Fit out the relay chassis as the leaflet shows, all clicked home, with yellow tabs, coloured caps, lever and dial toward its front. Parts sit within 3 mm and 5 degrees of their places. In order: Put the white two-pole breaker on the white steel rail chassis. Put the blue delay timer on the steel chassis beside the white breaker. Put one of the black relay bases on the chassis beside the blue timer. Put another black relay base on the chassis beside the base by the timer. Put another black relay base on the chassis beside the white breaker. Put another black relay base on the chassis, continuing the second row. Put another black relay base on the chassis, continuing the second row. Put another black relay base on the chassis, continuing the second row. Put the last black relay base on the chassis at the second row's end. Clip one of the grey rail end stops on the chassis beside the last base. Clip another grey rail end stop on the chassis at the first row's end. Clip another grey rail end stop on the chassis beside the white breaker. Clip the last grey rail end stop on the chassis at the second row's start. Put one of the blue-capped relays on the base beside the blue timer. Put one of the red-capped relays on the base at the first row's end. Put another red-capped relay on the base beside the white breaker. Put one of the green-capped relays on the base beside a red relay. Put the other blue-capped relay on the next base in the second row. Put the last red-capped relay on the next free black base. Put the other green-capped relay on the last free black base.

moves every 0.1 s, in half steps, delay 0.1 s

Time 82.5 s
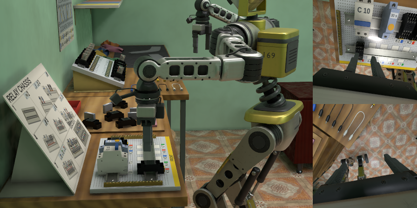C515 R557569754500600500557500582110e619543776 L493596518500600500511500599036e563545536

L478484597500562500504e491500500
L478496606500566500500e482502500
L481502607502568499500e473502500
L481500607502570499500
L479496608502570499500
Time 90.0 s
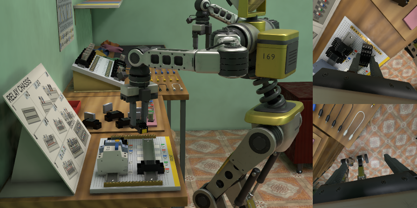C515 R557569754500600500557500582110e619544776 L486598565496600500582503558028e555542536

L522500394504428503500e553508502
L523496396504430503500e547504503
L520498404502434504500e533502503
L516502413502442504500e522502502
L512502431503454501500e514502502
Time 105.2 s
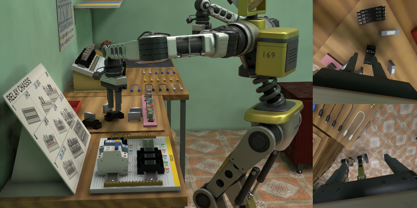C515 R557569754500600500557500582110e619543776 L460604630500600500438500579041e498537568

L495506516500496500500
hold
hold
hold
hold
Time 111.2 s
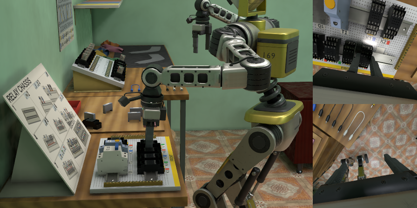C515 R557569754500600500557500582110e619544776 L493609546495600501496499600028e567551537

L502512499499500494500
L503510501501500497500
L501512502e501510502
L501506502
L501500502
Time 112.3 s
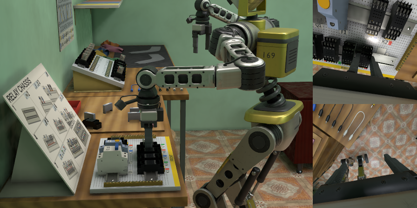C515 R557569754500600500557500582110e619543776 L493610546499600500496500600036e565551537

L498496501
L499488498
L499478498
L496468505499502498500
L488464515499504498500
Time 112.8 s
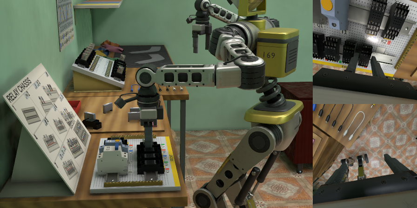C515 R557569754500600500557500582110e619543776 L493607546499600501496499600036e565550537

L475476533500508500500e468500499
L460492552500512500505e453504500
L441498573500516500500e425496503
L425498590500520500500e404490509
L424500600500524500500e388484519
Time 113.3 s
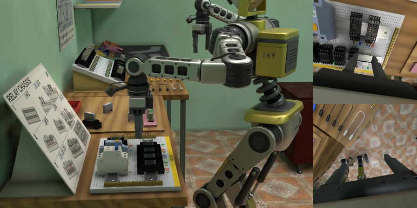C515 R557569754500600500557500582110e619543776 L484602557500600500505500600041e553549537

L423498603500526500500e390476527
L425500604500524500500e391476538
L424498605501524502500
L422500601501524502500
L422500597501524502500
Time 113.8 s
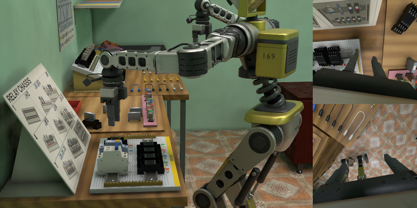C515 R557569754500600500557500582110e619544776 L462602585501600500528500596041e523543546

L430504586500522500500e419478574
L439508574500518500500e433480571
L452512556501514502500e451488557
L465512541501510502500e467496542
L478510527501506502500e481496528
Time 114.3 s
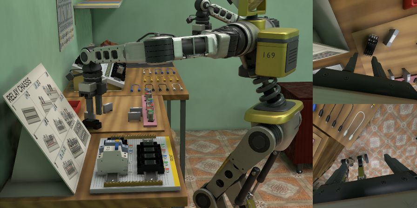C515 R557570754500600500557500582110e619544776 L443604608501600500546500589041e499537566

L488508515
hold
hold
hold
L500500500
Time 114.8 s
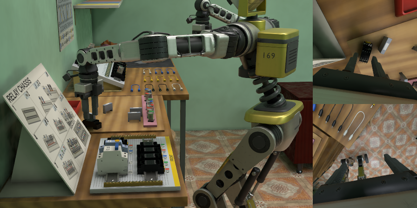C515 R557569754500600500557500582110e619544776 L441605611500600500548500588041e498537568

hold
hold
L500506500500502500500
L500514500500504500500
L498522501
L496526502
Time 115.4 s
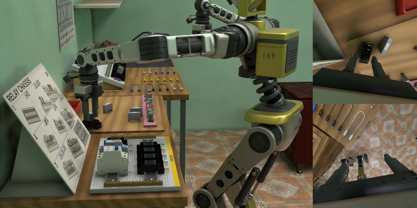C515 R557569754500600500557500582110e619544776 L441607611500600500549500587041e498537568

L498522501
L500514500
hold
hold
L500500500500500500460
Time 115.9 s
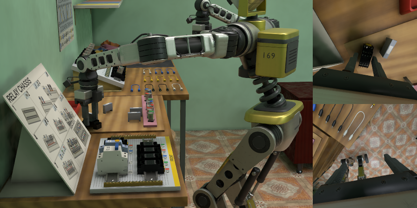C515 R557569754500600500557500582110e619544776 L440611611500600500549500587041e497539569

hold
hold
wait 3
L500492500
L501480502500502500500
L502460499500504500500
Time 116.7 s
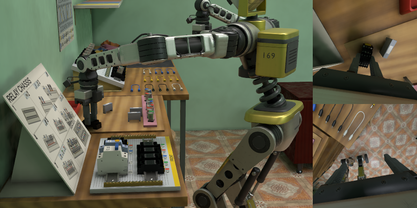C515 R557569754500600500557500582110e619544776 L441611611500600500549500587028e497538569

L504446495500508500500
L515450485500520500500
L525462478500532500500
L537478467500546500500
L543490457500558500500
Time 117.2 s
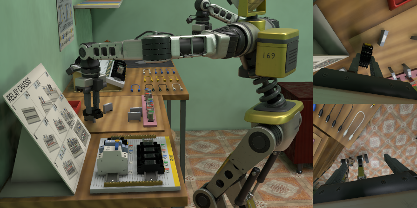C515 R557569754500600500557500582110e619544776 L444599608500600500562500579028e501537564

L547498451500564500500
L548502448500568500500
L549500447498570501500
L549498450498570501500
L547498451498570501500
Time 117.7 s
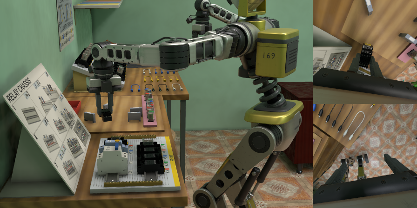C515 R557569754500600500557500582110e619544776 L457598595499600500596501529028e514540551

L547498451498570501500e558522468
L550500449498570501500
L550500449498572501500
L551500447496572502500
L549500447496570502500e571516477
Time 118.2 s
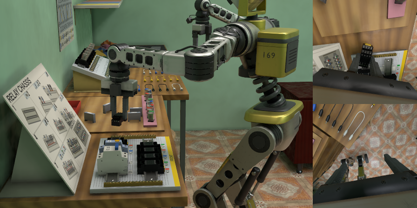C515 R557569754500600500557500582110e619543776 L470598582497600500593503463028e532546541

L548500448496570502500e570516482
L547498451496570502500e568514487
L545498452496568502500e571512490
L545500452495566503500e567506495
L542500456495560503500e562502497
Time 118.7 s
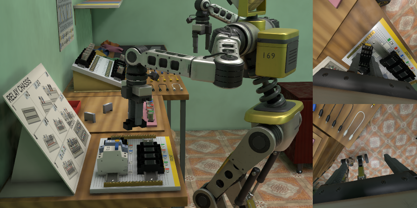C515 R557569754500600500557500582110e619543776 L485597567494600500545503411028e556550537

L536500461496550502500e558504499
L527504470496540502500
L519510479496530502500
L511520486498518501500
L504528491500510500500
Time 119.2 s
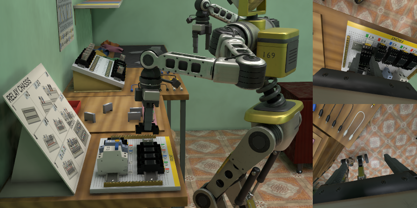C515 R557569754500600500557500582110e619543776 L493599559492600499509500400028e566550537

L503528496
L502524499e501508502
L500516500500500500500e503510501
L500510500
L500506500
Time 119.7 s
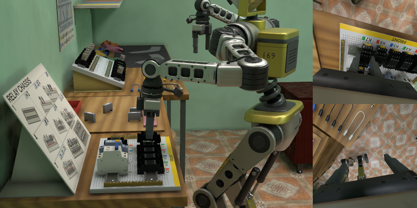C515 R557569754500600500557500582110e619544776 L494605558492600500504500400028e568551538

hold
hold
L500500500
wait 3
L502506499
L502512499
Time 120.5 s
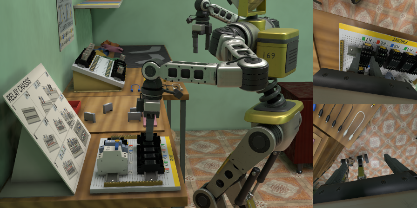C515 R557569754500600500557500582110e619544776 L494606558492600500504500400028e568551538

L497510499
L494504501
L494504501499500494500
L496506500499500489500
L497510499499500489500
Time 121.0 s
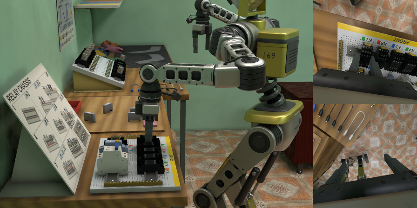C515 R557569754500600500557500582110e619544776 L493608557495600499504499400028e566551537

L500510500501500493500
L502510499
L502512499
L502506499
L502500499
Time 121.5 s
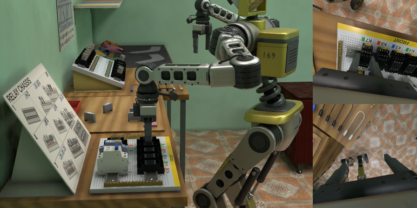C515 R557569754500600500557500582110e619543776 L493609557500600500504500400028e562550537

hold
L503498501
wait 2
L502500499500500500515
L502500499500500500508
L500498500e498504501
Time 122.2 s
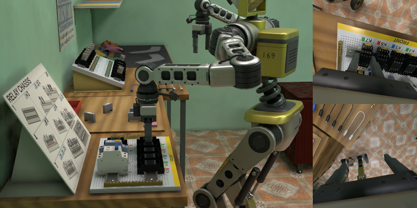C515 R557569754500600500557500582110e619544776 L493609557500600500504500400041e562550537

L498496501e498506501
L498488501e498502501
L497478504e496498500
L492472511500496500500e487498500
L482472523500490500505e475498499
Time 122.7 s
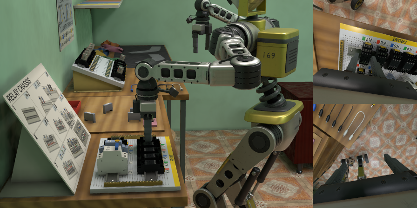C515 R557569754500600500557500582110e619543776 L492605558500600500506500400036e561550537

L468482546500484500500e451496501
L453494567500476500509e426496505
L437498587500468500500e401492513
L425498599500464500506e381480523
L421500604500460500500e375476537
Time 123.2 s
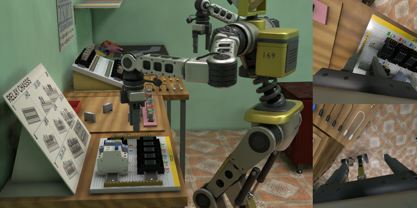C515 R557569754500600500557500582110e619544776 L478602578500600499530499405051e539547539

L424504605502458499507
L418502608501460502500
L417504610501460502500
L417502610501460502500
L421502604501460502500
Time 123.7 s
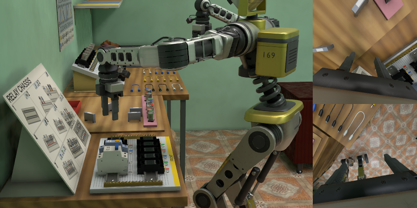C515 R557569754500600500557500582110e619543776 L455603607500600499564499423058e506538558

L429502593503464501500
L438502581503470501505
L452504563501478502500
L465504545501484502500
L480504526500488500497
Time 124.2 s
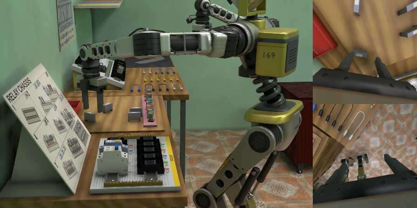C515 R557569754500600500557500582110e619543776 L440604627500600500581500441063e492536579

L489500513
L496500505501498502500
hold
L499500498500500500500
hold
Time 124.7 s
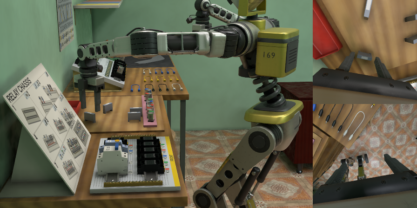C515 R557569754500600500557500582110e619543776 L438604629500600500583500444060e491536581

L500500500
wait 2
L500508500500502500500
L500516500500504500500
L500526500
L502532499
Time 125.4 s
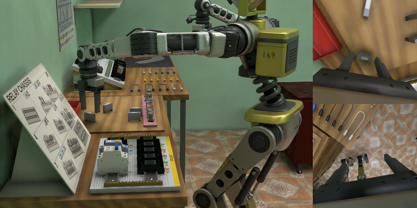C515 R557569754500600500557500582110e619543776 L438606628500600500582500443060e490537581

L501528497
L497516499
L498506501
hold
L500500500500500500460
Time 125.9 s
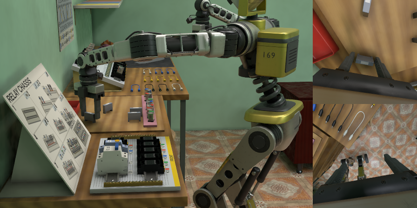C515 R557569754500600500557500582110e619543776 L438611628500600500582500443060e490538582

L500500500500500500460
L500500500500500500460
L500500500500500500490
L500500500500500500490
L500500500500500500490
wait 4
L500488500e502490499
L501474497e503486494
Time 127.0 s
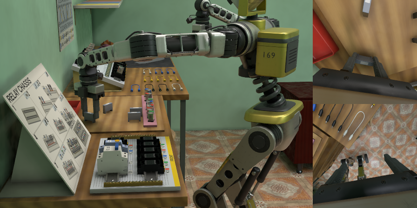C515 R557569754500600500557500582110e619543776 L438611628500600500582500442047e490538582

L508456494500498500500e508480485
L517446485500496500500e514484470
L530454467500492500500e524490451
L543470448500484500500
L558486429500478500500
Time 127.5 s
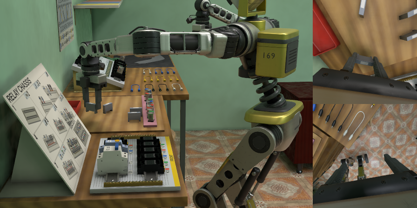C515 R557569754500600500557500582110e619544776 L443600623499600500585500447047e496534571

L570496417500474500500
L577500406500472500500
L578500399501472502500
L581500395501470502500
L584500396499470503500e616546433
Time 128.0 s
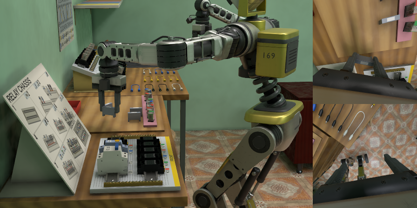C515 R557569754500600500557500582110e619544776 L461599601498600500594502467047e514541551

L584500400499470503500e623548446
L580502407501472502500e622544462
L574502412499474503500
L564498424500478504500
L550500440499484503500e584514493
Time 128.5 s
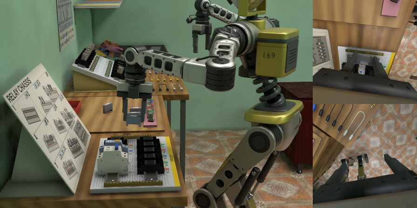C515 R557569754500600500557500582110e619543776 L485599574493600500600507496047e554553538

L537504454501488502500e559512501
L523512470501492502500e542512503
L514520484500496500500
L506526495
L503526496
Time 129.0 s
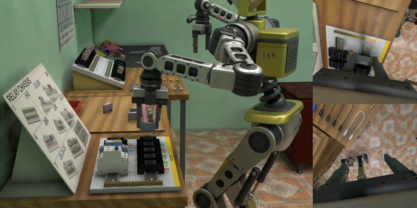C515 R557569754500600500557500582110e619543776 L493601565492600500600508504047e564555538

L502520499
L502514499
hold
L501502502
hold
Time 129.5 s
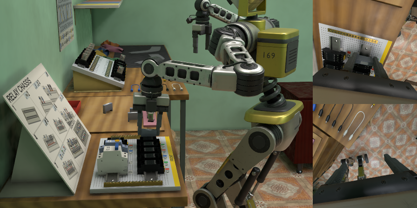C515 R557569754500600500557500582110e619544776 L493606564492600500600508504047e565555538

hold
hold
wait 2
L501508497
L502514495
L500512496
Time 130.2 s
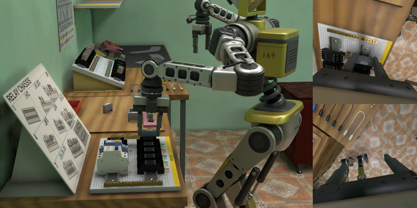C515 R557569754500600500557500582110e619543776 L493607564492600500600508504047e565555538

L495504498e492506502
L494504501499500494500e484506499
L496506502501500488500e472496499
L500510500501500488500
L504512498501500493500
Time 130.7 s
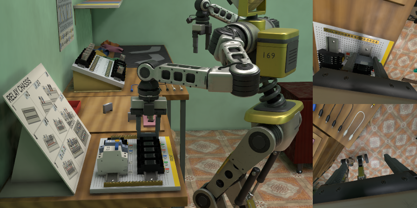C515 R557569754500600500557500582110e619544776 L493609564498600500600502504047e562555538

L504512498
L502512499
L502506499
L502500499
hold
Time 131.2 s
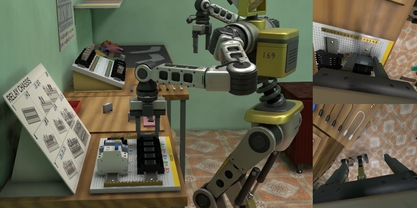C515 R557570754500600500557500582110e619544776 L493609564500600500600500504047e560554538

hold
L502500499500500500514
L502502499500500500508
L502500499
L500494500
L500486500
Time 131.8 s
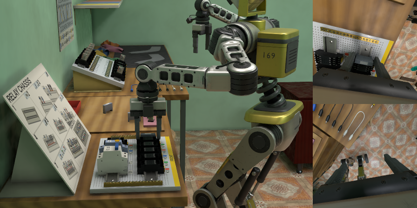C515 R557569754500600500557500582110e619544776 L493609564500600500600500504055e560554538

L498478501e498504501
L496466509e491502500
L492460520e479494499
L490468541500498500500e469496500
L486482564500498500505e452494502
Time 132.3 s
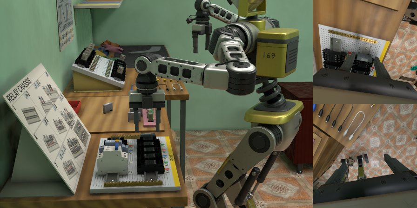C515 R557569754500600500557500582110e619544776 L492602566500600500600500504055e558554538

L482494591e430486505
L479498612e409480511
L477498625500498500500e392474522
L474498628e382466536
L476498627
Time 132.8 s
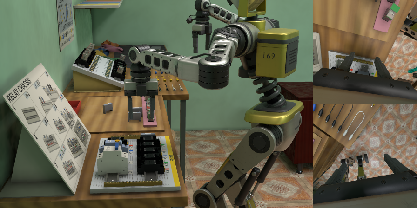C515 R557569754500600500557500582110e619544776 L487600592500600500600500506060e537550540

L477500620502498499500
L480504605
L482510588
L487516563
L493516542
